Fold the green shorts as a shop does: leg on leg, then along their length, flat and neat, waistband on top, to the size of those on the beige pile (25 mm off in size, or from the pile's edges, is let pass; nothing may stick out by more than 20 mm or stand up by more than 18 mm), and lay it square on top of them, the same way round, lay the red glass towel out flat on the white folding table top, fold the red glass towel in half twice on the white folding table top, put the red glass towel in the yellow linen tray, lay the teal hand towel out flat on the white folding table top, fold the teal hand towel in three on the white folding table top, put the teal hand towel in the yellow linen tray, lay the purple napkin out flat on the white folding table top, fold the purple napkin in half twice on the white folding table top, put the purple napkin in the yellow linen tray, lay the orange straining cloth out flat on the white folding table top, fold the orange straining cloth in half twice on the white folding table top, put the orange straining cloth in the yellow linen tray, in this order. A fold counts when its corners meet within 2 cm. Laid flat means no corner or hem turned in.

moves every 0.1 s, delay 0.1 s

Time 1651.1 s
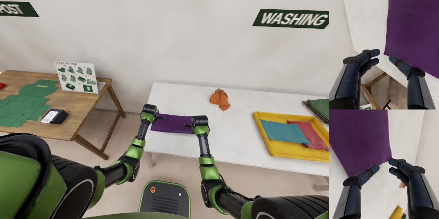C552 R556695368507569572507428569020t500481645i512518647m488518647e557656255 L483695390515570570485572432020t500520646i512482646m488482646e455654279 E508552

R491509497500495500500 L510508513501504500500
R492510497500495500500 L509510512500504500500
R494512497500494500500 L507513510500504500500
R495514497500494500500 L505515507500505500500
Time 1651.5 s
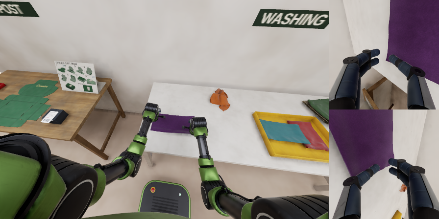C552 R552698367503569572503428569020t500481645i512518647m488518647e556657254 L487699395518569570482572433020t500520646i512482646m488482646e457652283 E508552

R497517498500495500500 L503517504
R498517499 L501517501
R499516499 L500515499500501500500
R500512499 L499511498
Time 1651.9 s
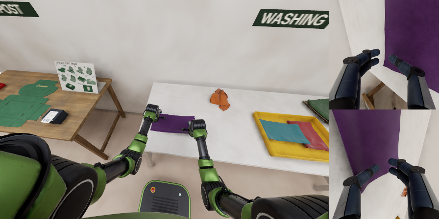C552 R551704367499569572500428569020t500481645i512518647m488518647e557657253 L488705397521569569479572434020t500520646i512482646m488482646e457651286 E508552

R500507499 L499507498
hold
hold
hold
